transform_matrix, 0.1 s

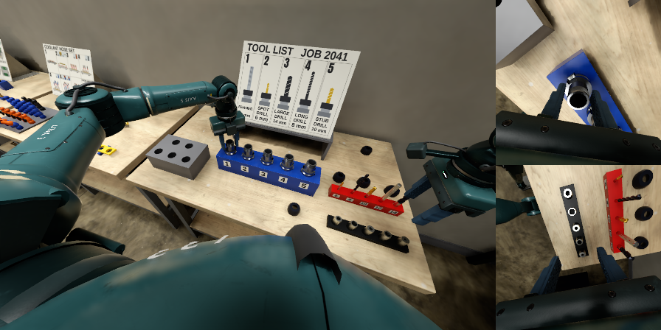R 389 -294 991, 0 0 -100, 100 -6 0, 60. L 539 227 918, 0 0 -100, 64 -77 0, 41. Base. Head 17 48. Camera 104 23 1337, 63 19 -75, 29 -96 0
right matrix: 0.062 0.998 0.001 0.389 0.998 -0.062 0.000 -0.294 0.000 0.001 -1.000 0.991; gripper: 0.060
left matrix: 0.766 0.643 0.003 0.539 0.643 -0.766 0.001 0.227 0.002 0.001 -1.000 0.918; gripper: 0.041
base: 0.000 0.000 0.000
head: 0.296 0.846

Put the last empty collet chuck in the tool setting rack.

right matrix: 0.062 0.998 0.001 0.389 0.998 -0.062 0.000 -0.293 0.000 0.001 -1.000 0.991
left matrix: 0.766 0.643 0.003 0.539 0.643 -0.766 0.001 0.227 0.003 0.001 -1.000 0.917; gripper: 0.050
